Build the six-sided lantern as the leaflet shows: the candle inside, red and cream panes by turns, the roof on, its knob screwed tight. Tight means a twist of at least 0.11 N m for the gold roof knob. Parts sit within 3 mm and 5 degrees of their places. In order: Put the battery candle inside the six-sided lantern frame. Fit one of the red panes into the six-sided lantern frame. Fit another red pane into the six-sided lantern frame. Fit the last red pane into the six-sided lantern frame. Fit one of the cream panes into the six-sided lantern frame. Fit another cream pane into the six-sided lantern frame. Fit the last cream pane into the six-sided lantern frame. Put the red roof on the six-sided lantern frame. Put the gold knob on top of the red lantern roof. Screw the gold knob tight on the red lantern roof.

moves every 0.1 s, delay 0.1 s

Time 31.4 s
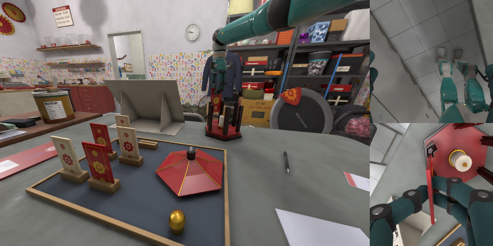C521 R542520411501600500538499407000t500492645i512507646m488508646e564463340 L403488238500600500569500572126t500575645i512426647m488426647e391448166 E454520

R499531500 L500500500
R499529500
R499523501
R499516501
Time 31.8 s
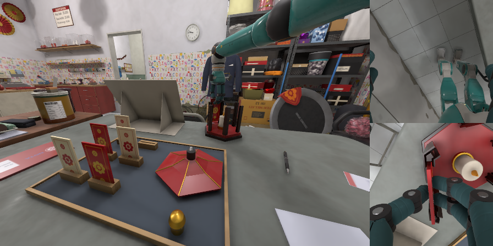C521 R542533411501600500538500407000t500492645i512507646m488508646e565469340 L403488238500600500569500572126t500575645i512426647m488426647e391448166 E454520

R498508500
R498503500
hold
hold
R500500500
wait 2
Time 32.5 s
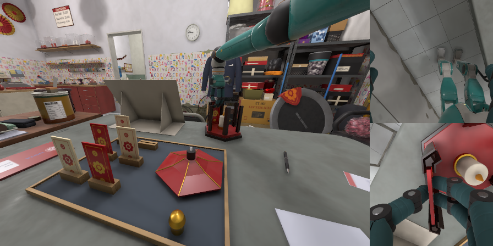C521 R542536411501600500538500407000t500492645i512507646m488508646e565471340 L403488238500600500569500572126t500575645i512426647m488426647e391448167 E454520

hold
R500500500
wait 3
Rt500510496i500491496m500491496
Rt500503499i500497499m500497499
Rt500499500i500501500m500501500
Rt500498499i500502500m500502500
Rt500497500i500503500m500504500
Rt500496500i500505500m500505500
Rt500489500i500512500m500511500
Rt500491500i500510500
